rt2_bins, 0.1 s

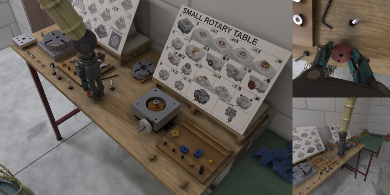R 631 -281 903, 0 0 -100, -17 -99 0, 56. Base. Camera 181 -946 1650, 53 45 -71, 65 -76 0

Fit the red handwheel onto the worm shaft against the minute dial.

0 128 127 130 128 127 128 156 128 128 128
